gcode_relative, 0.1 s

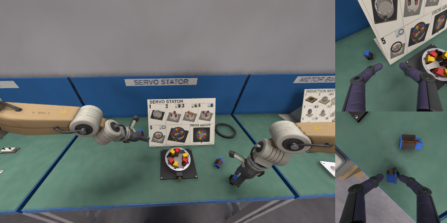R 329 -323 57, 8 9 -99, 73 -68 0, 35, tips 0 -26 146, 0 26 147. L 506 118 152, 57 -33 -75, -50 -87 0, 38, tips 0 27 146, 0 -27 147. Base. Head -1 37. Camera 106 -3 613, 80 -2 -60, -2 -100 0

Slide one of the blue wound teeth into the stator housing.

T1 G91 G1 X0.0 Y0.0 Z0.0 A0.0 B0.0 C0.0 S16.2
T1 M100 (index) 0.0 1.0 0.0
T2 G91 G1 X0.0 Y0.0 Z0.0 A0.0 B0.0 C0.0 S38.1
